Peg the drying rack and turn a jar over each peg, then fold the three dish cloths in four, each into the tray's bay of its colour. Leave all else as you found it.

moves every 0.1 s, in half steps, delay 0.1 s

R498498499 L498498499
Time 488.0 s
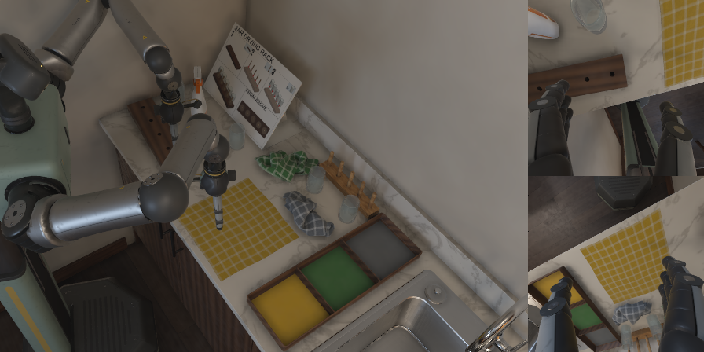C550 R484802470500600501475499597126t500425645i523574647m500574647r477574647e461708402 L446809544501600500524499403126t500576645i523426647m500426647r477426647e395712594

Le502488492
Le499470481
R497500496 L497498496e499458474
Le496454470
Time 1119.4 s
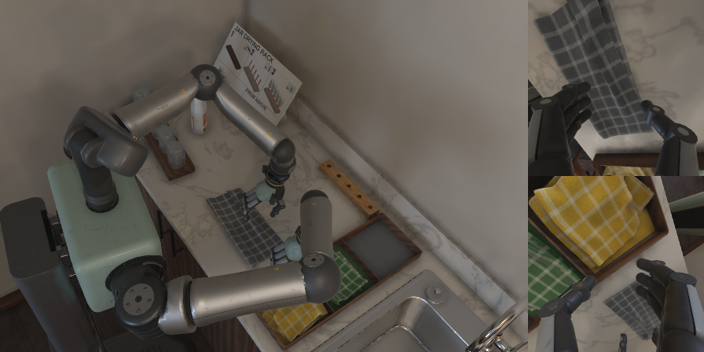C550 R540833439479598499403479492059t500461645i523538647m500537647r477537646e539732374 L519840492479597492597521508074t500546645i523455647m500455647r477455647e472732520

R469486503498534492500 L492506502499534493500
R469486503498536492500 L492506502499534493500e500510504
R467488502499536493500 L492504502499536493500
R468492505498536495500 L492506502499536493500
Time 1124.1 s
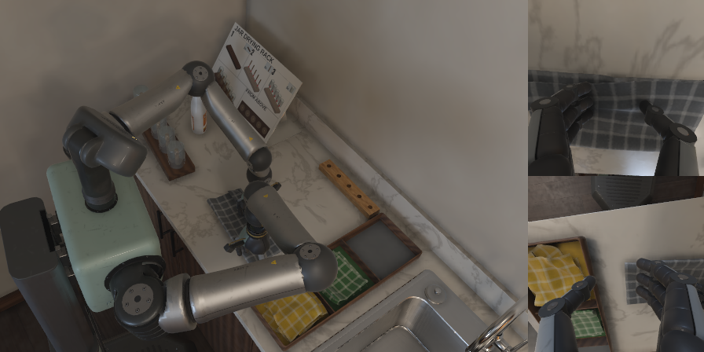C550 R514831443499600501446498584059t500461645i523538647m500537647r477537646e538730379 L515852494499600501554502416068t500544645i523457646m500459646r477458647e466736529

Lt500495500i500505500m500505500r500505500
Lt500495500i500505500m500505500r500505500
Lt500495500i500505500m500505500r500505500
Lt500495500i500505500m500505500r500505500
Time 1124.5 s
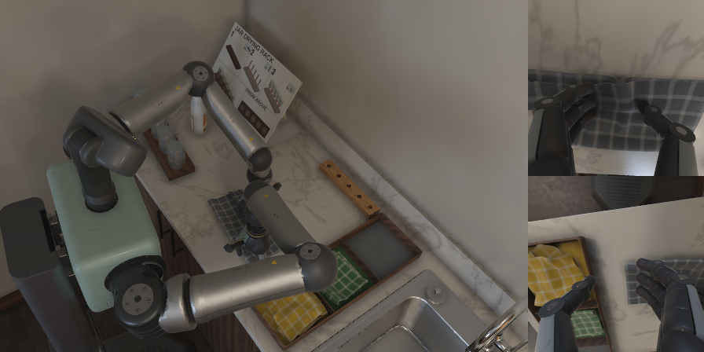C550 R514831443499600501446498584059t500461645i523538647m500537647r477537646e538730379 L515852494499600502554502416060t500541644i523461646m500464646r477463647e466736529

Lt500495500i500505500m500505500r500505500
Lt500495500i500505500m500505500r500505499
Li500505500m500505500r500505499
Lt500495500m500505500r500505500
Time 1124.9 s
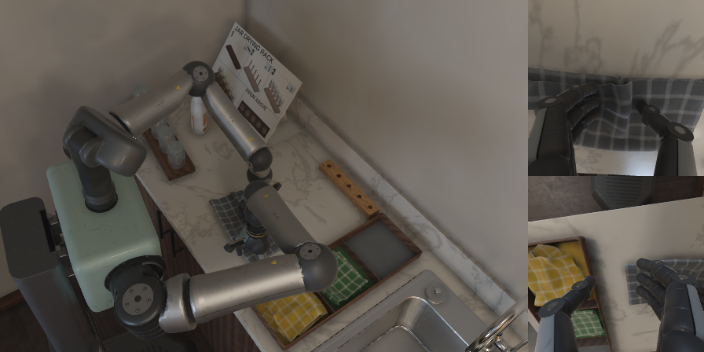C550 R514831443499600501446498584059t500461645i523538647m500537647r477537646e538730379 L515852494499600502554502416053t500538644i523466646m500468646r477467646e466736529

Li500504500m500505500r500504500
Li500504500m500505500r500504500
Lt500495500i500504500m500505500r500505500
Li500504500m500505500
Lm500505500r500504500
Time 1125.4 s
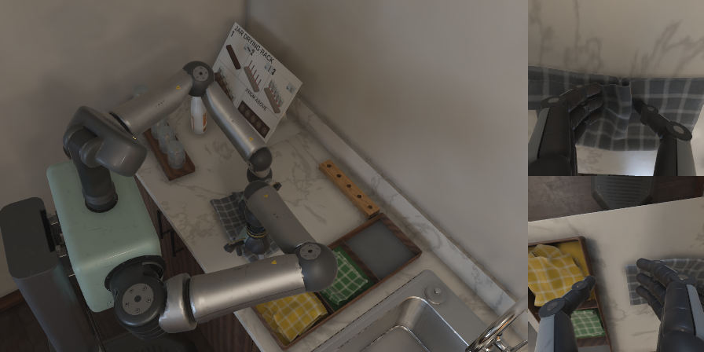C550 R514831443499600501446498584059t500461645i523538647m500537647r477537646e538730379 L515852494499600502554502416046t500535644i523470646m500472646r477472646e466736529

Lt500496500i500504500r500504500
Lt500496500m500505500r500504500
Lt500496500i500504500r500504500
Lt500496500m500504500r500504500
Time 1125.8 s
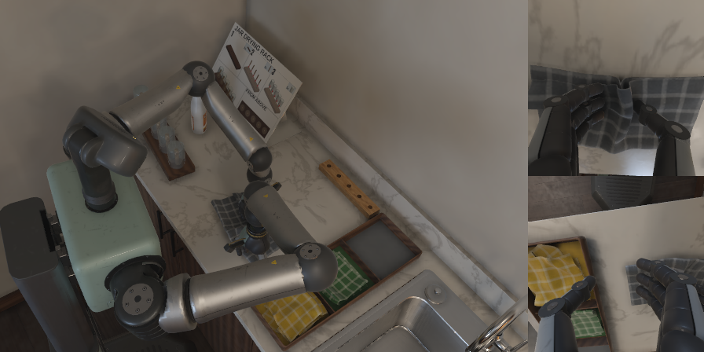C550 R514831443499600501446498584059t500461645i523538647m500537647r477537646e538730379 L515852494499600501554502416039t500533645i523474646m500476646r477477646e466736529

Lt500496500i500503501m500504500r500504500
Lt500496500i500503501m500504500r500504500
Lt500496500i500503500m500504500r500504500
Lt500496500i500504500m500504500r500505500
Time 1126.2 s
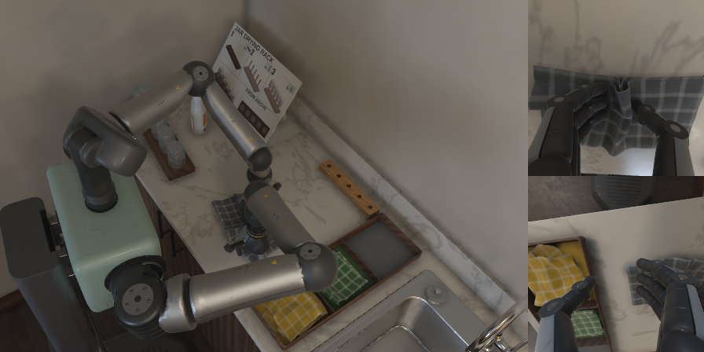C550 R514831443499600501446498584059t500461645i523538647m500537647r477537646e538730379 L515851494499600501554502416034t500531645i523477646m500479646r477480646e466736529

Lt500496500i500504500m500504500
Lt500496500m500504500r500505500
Lt500496500i500503500m500504500r500505500
Lt500496500i500503500m500504500r500505500
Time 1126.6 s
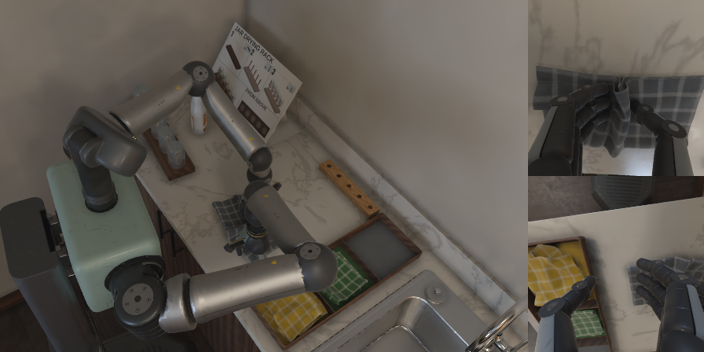C550 R514831443499600501446498584059t500461645i523538647m500537647r477537646e538730379 L515851494499600501554502416027t500528645i523481646m500483646r477484646e466736529

Lt500496501i500503501m500504501r500505500
Li500503501m500504501r500505500
Lt500496500i500503501m500504500r500505500
Lt500495500i500504500m500505500r500505500
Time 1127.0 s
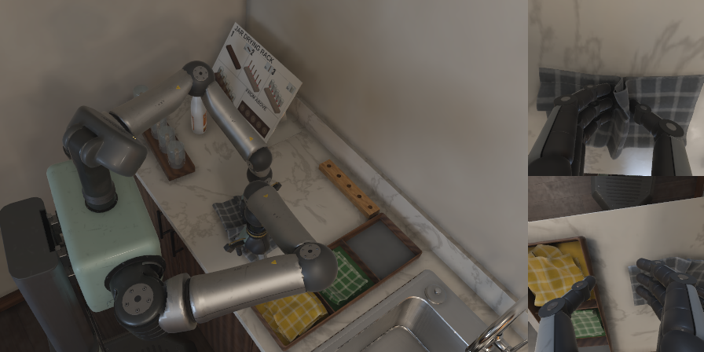C550 R514831443499600501446498584059t500461645i523538647m500537647r477537646e538730379 L515851494499600501554502416020t500525645i523484646m500488647r477490647e466736529

Lt500494500i500505500m500505500r500505500
Lm500505500r500505500
Lt500495500i500504500m500505500r500505500
Lt500494500i500504500m500505500r500506500
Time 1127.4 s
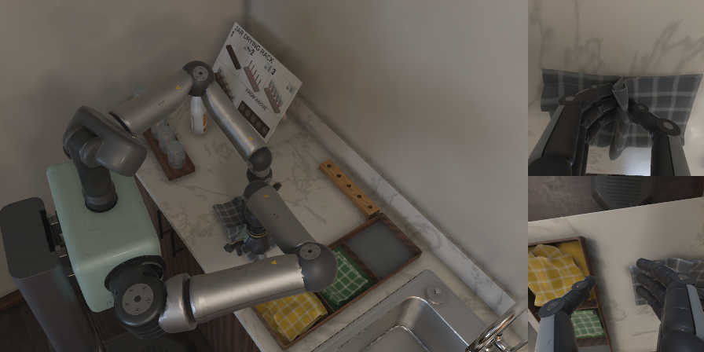C550 R514831443499600501446498584059t500461645i523538647m500537647r477537646e538730379 L515851494499600501554502416012t500521645i523489646m500492647r477494647e466736529

Lt500499500i500504501m500505500
Li500504501m500506500
Li500505500
Li500506499
